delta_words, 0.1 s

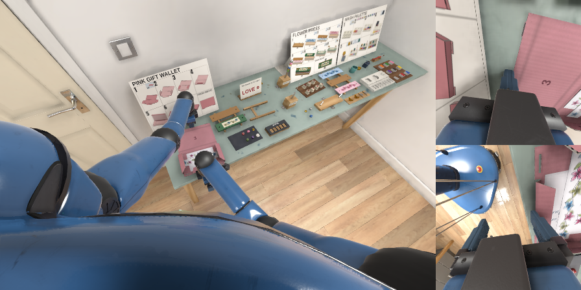R -49 821 261, 1 100 -2, -31 2 95, 93. L -157 831 595, -1 100 2, 31 3 -95, 0. Base. Head 13 61. Camera 844, 0 87 49, 100 0 0

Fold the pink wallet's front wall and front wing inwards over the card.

R left 3 up 3 away 9 tipaway 0 open 1 L down 2 near 4 tipnear 1 B500500500 E500500
